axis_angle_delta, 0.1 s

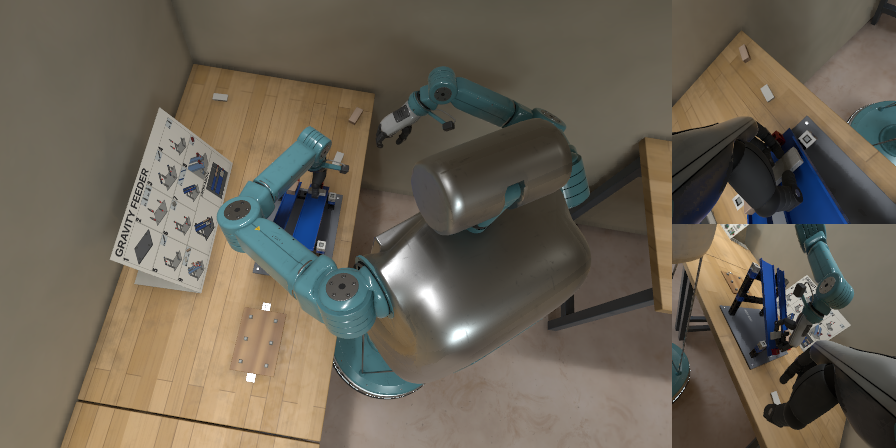R 411 -139 210, 0 0 -100, 25 97 0, 21, tips 15 22 125, 15 73 125, 6 43 74. L 413 91 111, -44 37 -81, -63 52 58, 11, tips 17 -28 106, 18 -64 108, 6 -44 70. Base. Camera -54 364 1282, 29 -22 -93, -50 -86 5

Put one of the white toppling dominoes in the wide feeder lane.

right position: 0.0 0.0 0.0; gripper: 2.2; thumb: 0.0 0.0 0.0; index: 0.0 0.0 0.0; middle: 0.0 0.0 0.0
left position: -0.4 0.4 0.3; rotation: 0.21 -0.98 -0.01 0.7; gripper: 1.0; thumb: 0.0 -0.1 0.0; index: 0.0 0.2 -0.1; middle: 0.0 0.0 0.0
base: 0.0 0.0 0.0
